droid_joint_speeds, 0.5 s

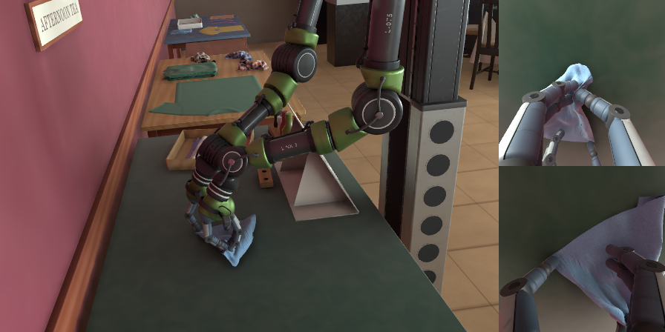R joints -33 16 49 -31 -46 -116, 484 9 23, -14 3 -99, -97 21 14, 70, tips 0 -44 146, 12 43 147, -12 43 147. L joints -13 -4 79 -22 -44 -144, 457 159 51, -7 0 -100, 98 20 -7, 0, tips 0 -1 143, 12 -14 146, -12 -18 145. Torso joints 840. Base. Camera 455 1166 743, -7 -90 -42, -99 11 -7

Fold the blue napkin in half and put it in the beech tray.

[-0.08, -0.08, 0.05, -0.31, 0.05, 0.30, 0.41, 0.000, 0.000, 0.000, 0.000, 0.000, 0.000, 0.000, 0.000, 0.000, -0.01, 0.12, -0.18, -0.03, 0.05, 0.04, 1.00, 0.000, 0.000, 0.000, 0.000, 0.000, 0.000, 0.000, 0.000, 0.000, 0.000, 0.000, 0.000, 0.000]
